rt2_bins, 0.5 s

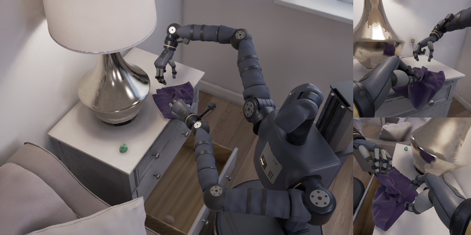R 351 -590 811, -14 34 -93, 91 41 1, 46, tips 15 17 124, 24 79 125, 6 77 125, -10 40 66, -21 40 59. L 334 -433 796, -24 -76 -61, -66 58 -47, 0, tips 13 -42 126, 25 -47 125, 6 -52 128, -12 -74 122, -22 -42 51. Camera 692 661 2007, -19 -63 -75, -96 28 1

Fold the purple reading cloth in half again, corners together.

0 140 121 122 105 120 151 144 127 129 128 128 126 128 128 127 129 128 128 128 128 127 128 128 128 128 128 128 128 255 128 128 128 128 128 128 128 128 128 128 128 128 128 128 128
